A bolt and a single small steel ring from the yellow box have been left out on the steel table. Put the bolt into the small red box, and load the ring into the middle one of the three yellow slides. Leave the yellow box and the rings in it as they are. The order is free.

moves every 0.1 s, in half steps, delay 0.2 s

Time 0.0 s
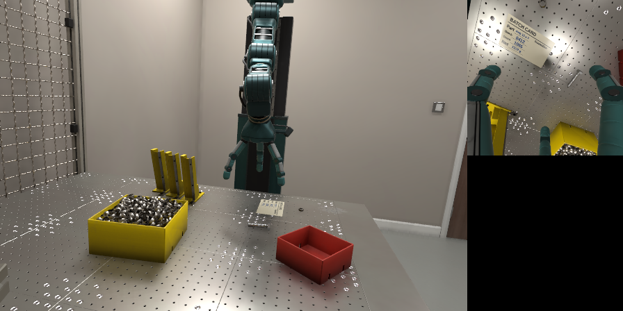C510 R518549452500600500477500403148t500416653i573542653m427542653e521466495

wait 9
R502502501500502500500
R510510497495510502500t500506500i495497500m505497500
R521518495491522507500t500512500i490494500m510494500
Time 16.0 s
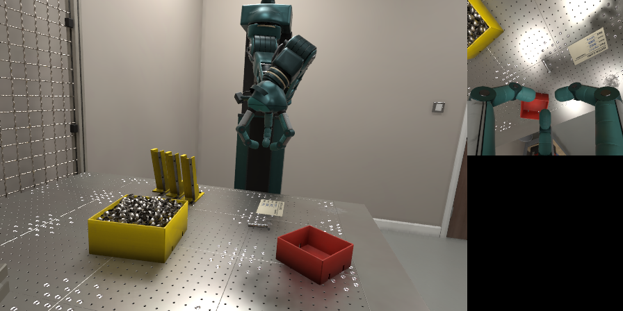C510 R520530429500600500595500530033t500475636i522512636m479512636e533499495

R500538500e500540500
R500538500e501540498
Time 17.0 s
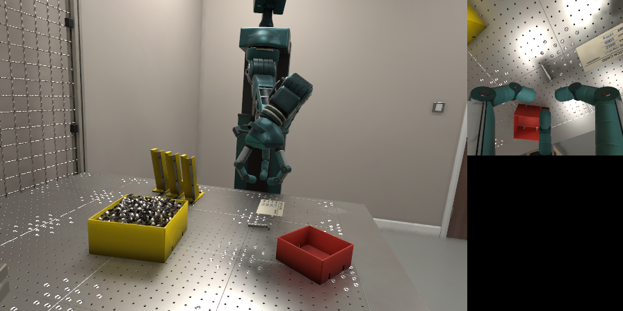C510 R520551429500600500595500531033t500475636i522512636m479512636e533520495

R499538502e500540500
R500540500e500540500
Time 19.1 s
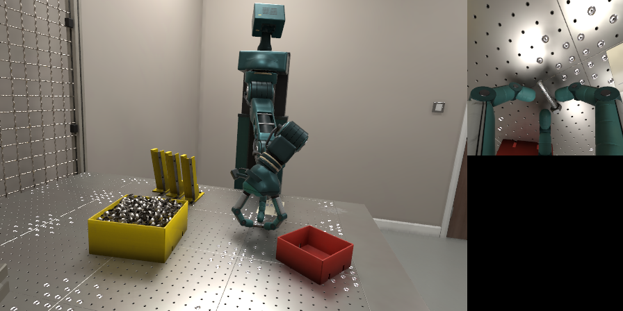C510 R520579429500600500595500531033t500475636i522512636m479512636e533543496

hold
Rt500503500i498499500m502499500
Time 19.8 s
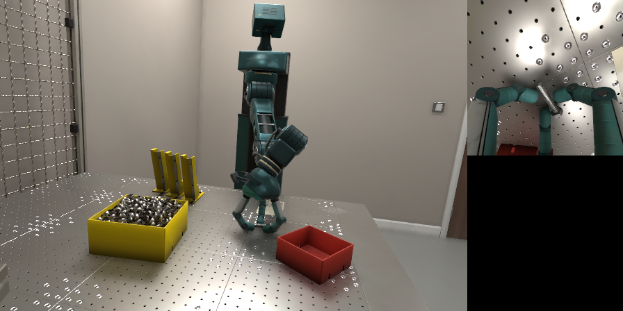C510 R520580429500600500595500530024t500480636i518510636m482510636e533543497

Rt500503500i496498500m504498500
Rt500504500i496498500m504498500
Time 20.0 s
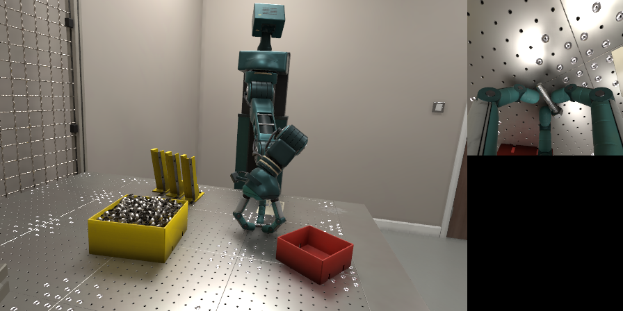C510 R520580429500600500595500530019t500482636i516509636m485509636e533543497

Rt500504500i499500500m504498500
Rt500504500m504498500
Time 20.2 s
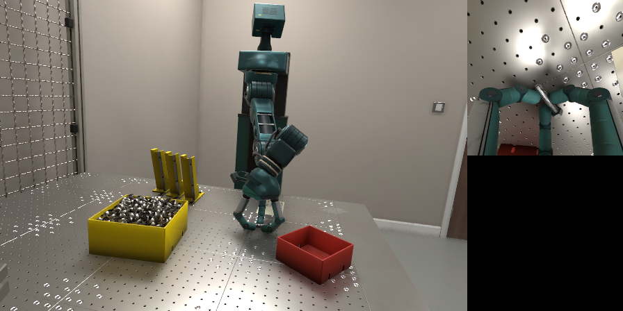C510 R520580429500600500595500530015t500484636i514508637m487508636e533543497

Rt500504500m501500500
Rt500504500
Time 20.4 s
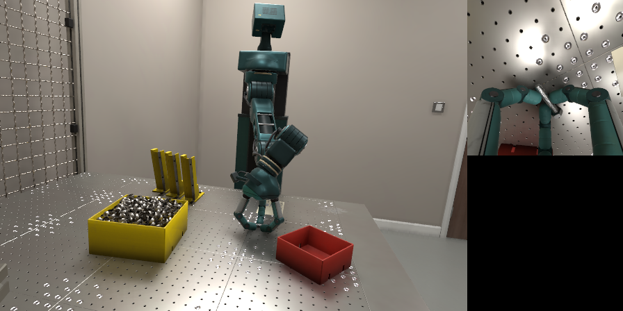C510 R520580429500600500595500531013t500486636i515508637m489507637e533543497

Rt500505500
Rt500505500
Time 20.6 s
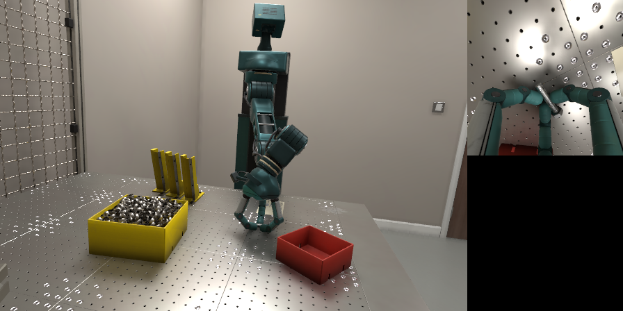C510 R520580429500600500595500531012t500487637i515509637m489506637e533543497

Rt500505500
Rt500501499m501499499
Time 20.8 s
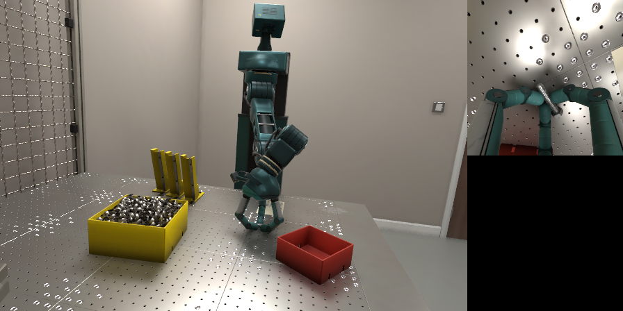C510 R520580429500600500595500531011t500490637i515509637m488507637e533543497

Rt500502498i495497497m504498498
Rt500503496i492496495m506497496
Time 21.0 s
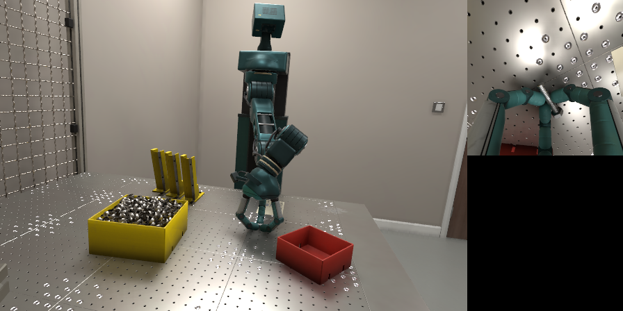C510 R520580429500600500595500531010t500491638i516509637m489507637e533543497

Rt500505496i491495494m506496495
Rm505497497
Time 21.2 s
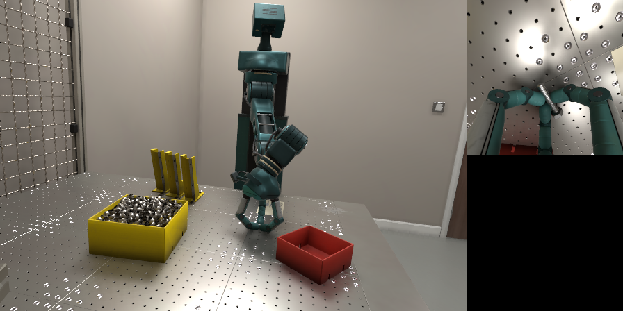C510 R520580429500600500595500531008t500491637i515509637m491505635e533543497

Rm503498498
hold
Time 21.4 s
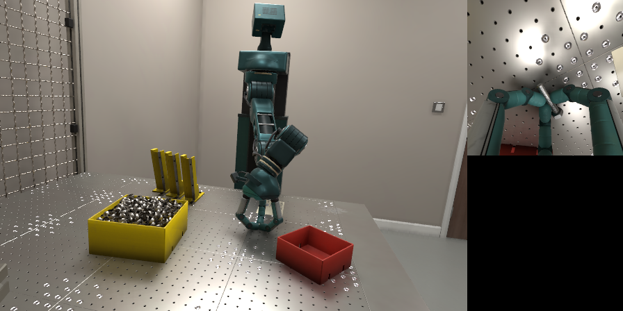C510 R520580429500600500595500531006t500492636i515509636m492504634e533543497

hold
R500492500
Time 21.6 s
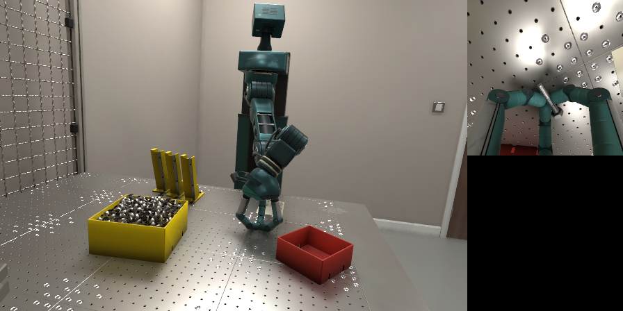C510 R520580429500600500595500530006t500492636i515509637m492504634e533543497

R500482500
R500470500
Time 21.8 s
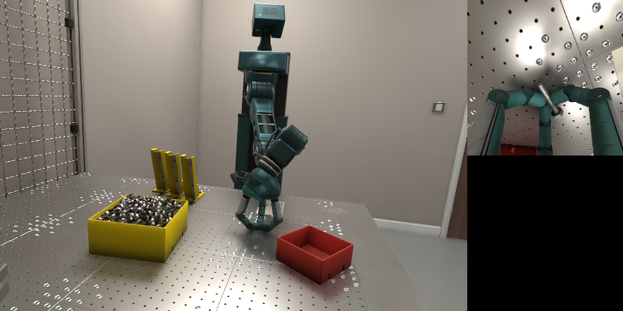C510 R520580429500600500595500531006t500492636i515509637m492504634e533543497

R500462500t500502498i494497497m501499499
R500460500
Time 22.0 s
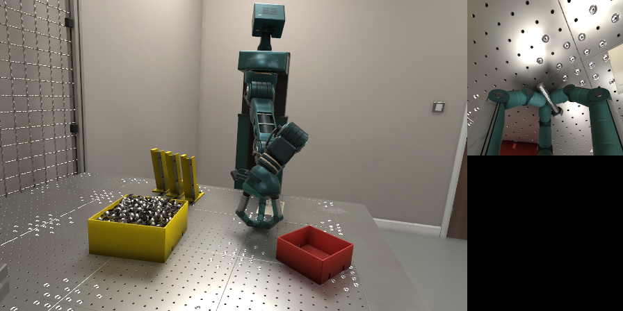C510 R520577429500600500595500530006t500492636i515509637m492504634e533542496

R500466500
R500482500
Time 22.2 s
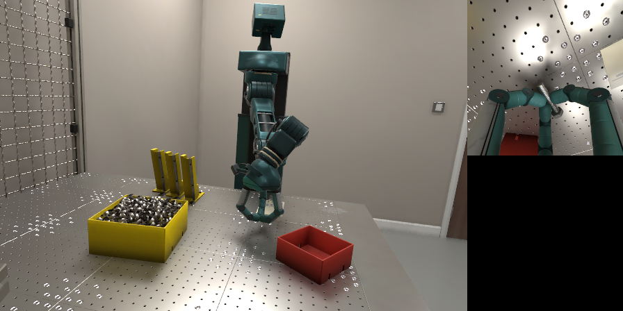C510 R520572429500600500595500530006t500492635i515509637m492505634e533541495

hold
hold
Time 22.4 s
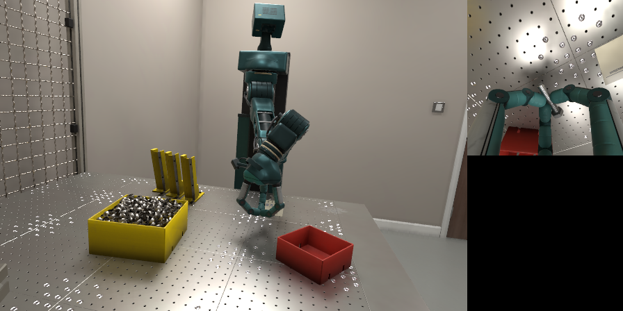C510 R520570429500600500595500531006t500492635i515509637m492505634e533540494

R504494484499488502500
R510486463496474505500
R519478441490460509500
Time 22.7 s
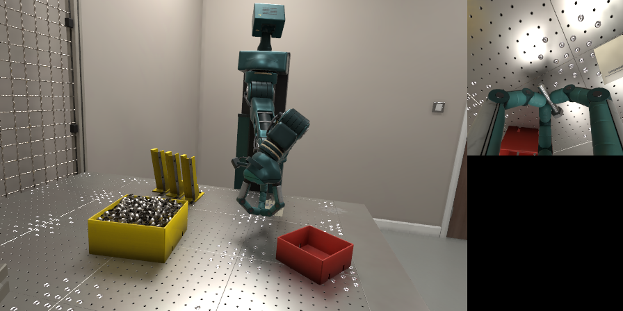C510 R520570428500600500595500531006t500492635i515509637m492505634e533539494

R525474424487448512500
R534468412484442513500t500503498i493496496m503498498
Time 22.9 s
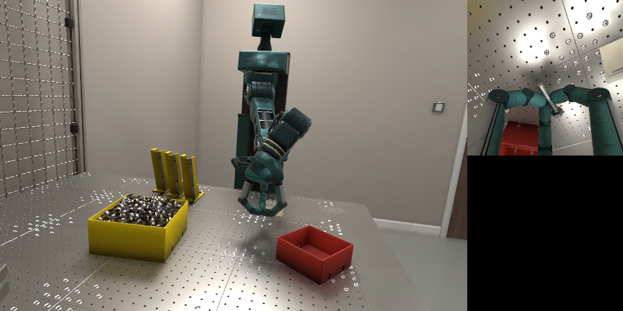C510 R522568423498600498591503542006t500492635i515509637m492505635e535536492

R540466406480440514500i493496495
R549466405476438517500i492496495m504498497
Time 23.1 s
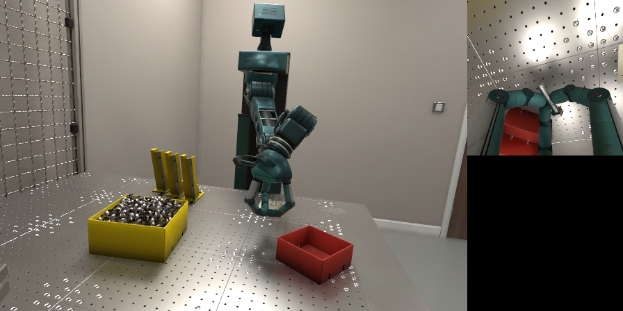C510 R524565414494600492580509560006t500492635i515509637m492505635e536532490

R555466408474440518500
R559470413472444517500
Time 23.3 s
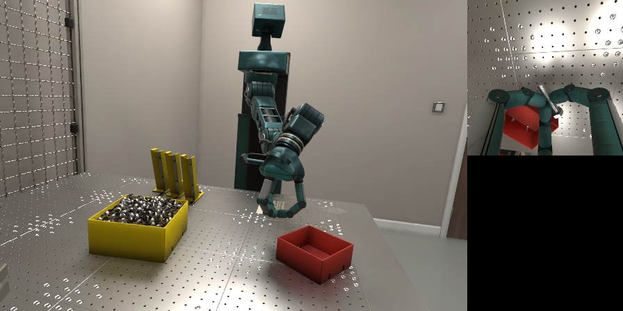C510 R529562404491598484564518575006t500492635i515509636m492505635e538528488

R563478421472448517500
R553488439476460512500
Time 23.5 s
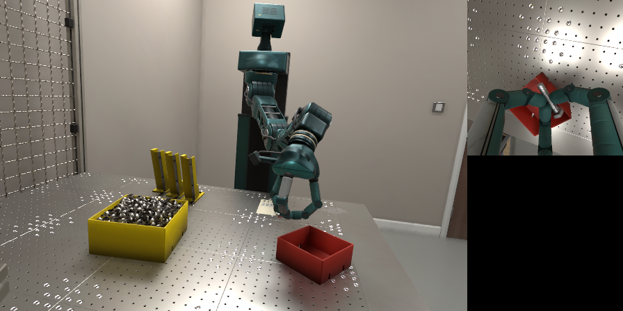C510 R535558394489596473545529585006t500492635i515508636m492505635e540525487

R539496461482472508500
R522500481
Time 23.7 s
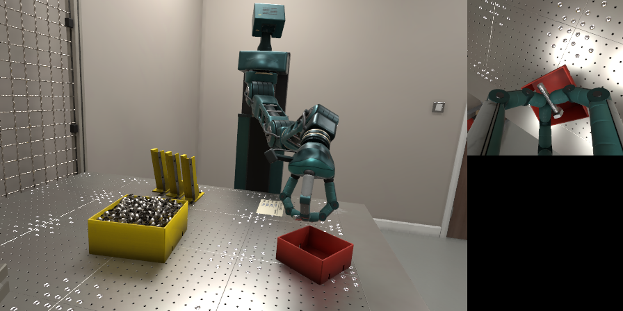C510 R541556386489592463527539588006t500493635i515508636m492505635e542523487

R508502495496496500500
R501498498
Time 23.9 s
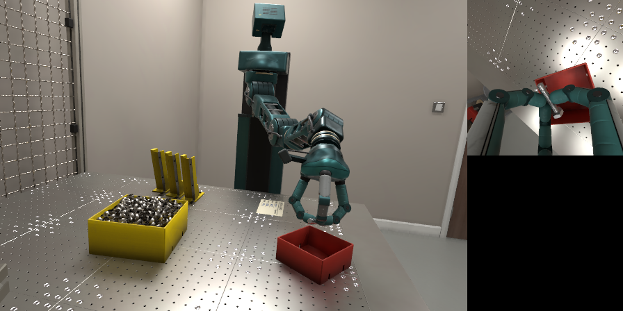C510 R545556382490590457519544588006t500493635i515508636m492505635e543523487

hold
hold
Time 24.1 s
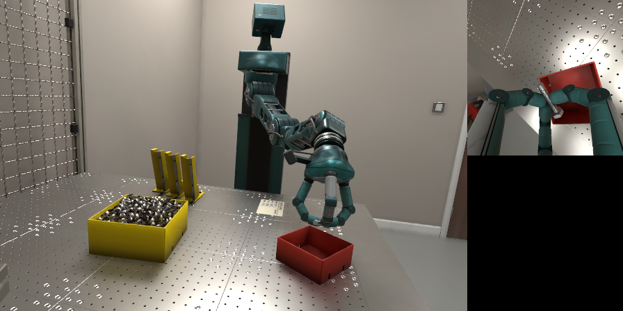C510 R545556382490589456518545588006t500493635i515508636m492505635e543523487

R498522499
R496544499
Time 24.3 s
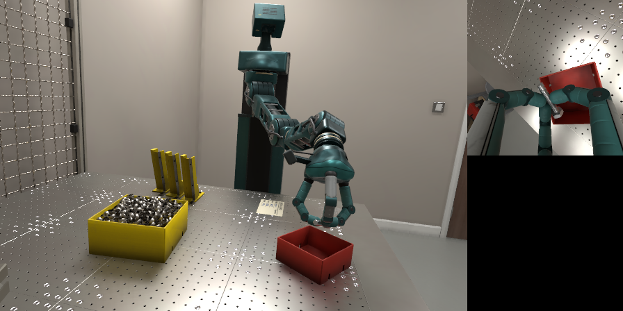C510 R545556382491589456518545587006t500493635i515508636m492505635e543523487

R496554500
R498548499
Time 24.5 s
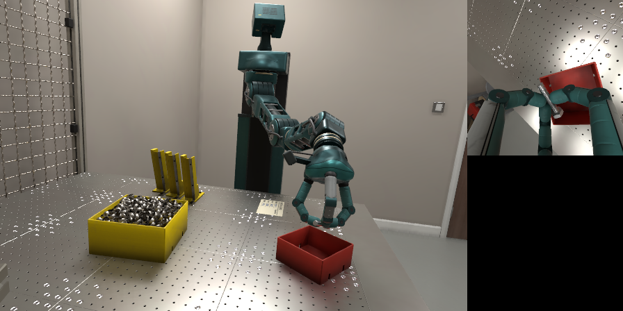C510 R545559382491589456518545587006t500493635i515508636m492505635e542524487

R500544500
R502536501
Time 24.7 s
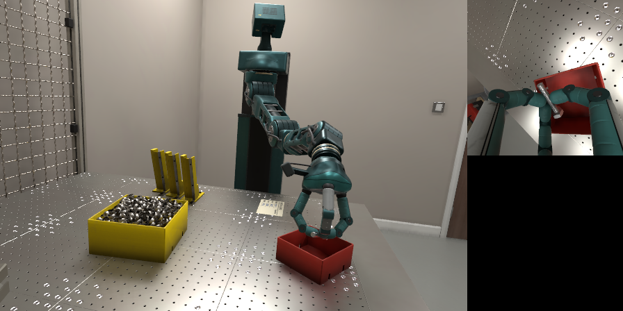C510 R545565382491589456518545588006t500493635i515508636m492505635e542525487

R501522503
hold
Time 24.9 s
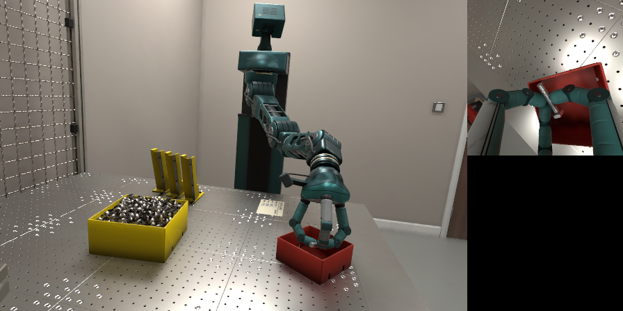C510 R545569382491589456518545587006t500493635i515508636m492505635e542525488

Rt500500499i494497497m501499499
Rt500495501i497498499m497502501
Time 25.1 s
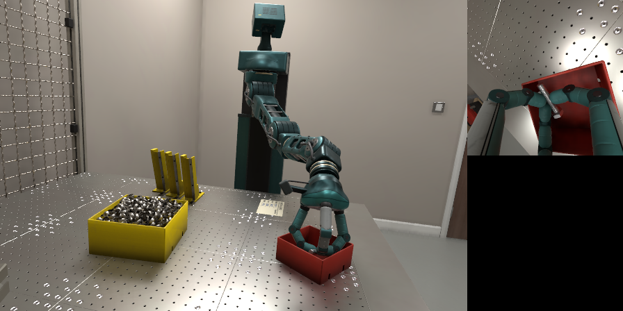C510 R545571382491589456518545587006t500493635i515508636m492505635e542526488

Rt500491501i499500500m494504502
Rt500492501m493504502
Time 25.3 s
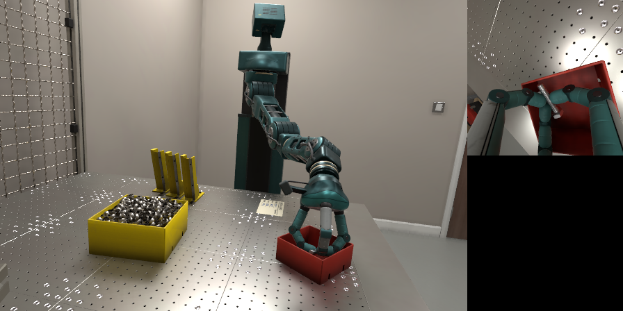C510 R545571382491589456518545587006t500492635i515509636m492505635e542526488

Rt500494501m495503501
Rt500498500m498501500
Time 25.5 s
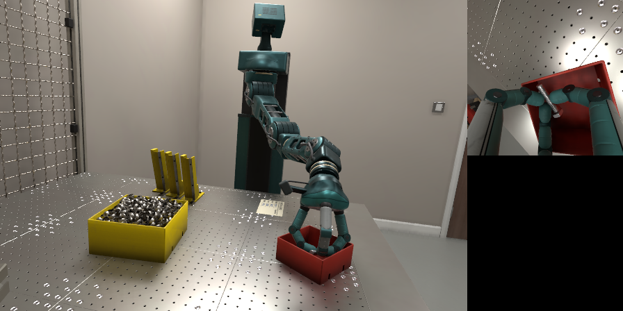C510 R545571382491589456518545587013t500486636i514508636m488507636e542526488

hold
Rt500501500
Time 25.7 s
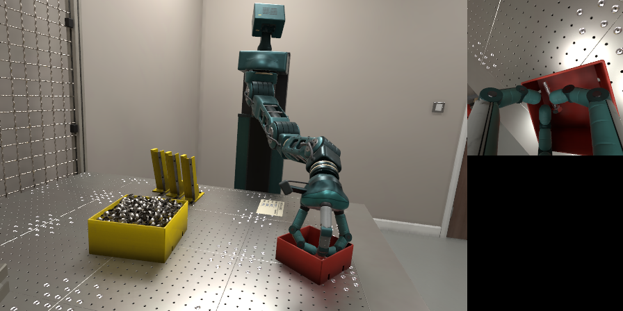C510 R545571382491589456518545587017t500483637i514508636m485509637e542526488

hold
hold
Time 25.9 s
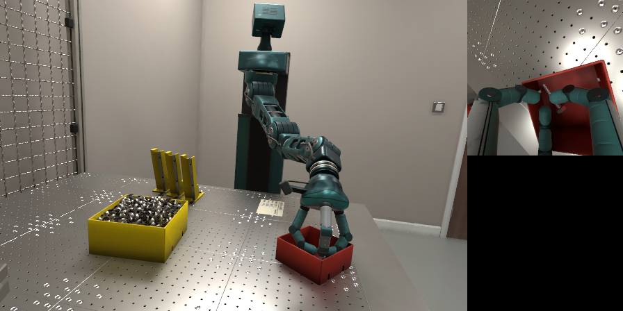C510 R545571382491589456518545587017t500483636i514508636m485509636e542526488

R499482497
R499462497
R498444499
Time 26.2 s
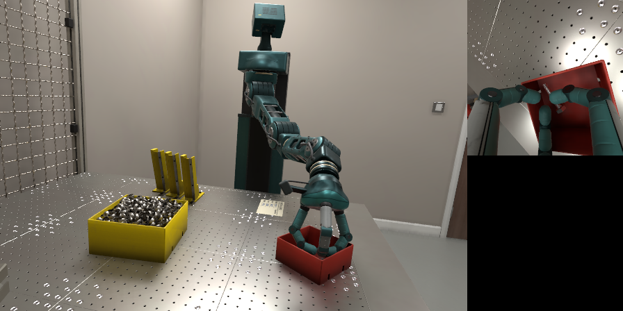C510 R545571382491589456518545587017t500483637i514508636m485509636e542525488

R499432504t500497500i503502500m498501500
R497418514t500492500i508504500m493504500
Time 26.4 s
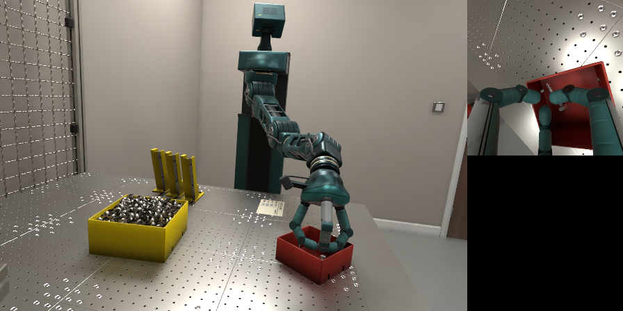C510 R545566382491589456518545587017t500483637i514508636m485509636e542525487

R497412525500502500500t500487500i512507500m489507500
R497416535t500485503i515508505m486508505
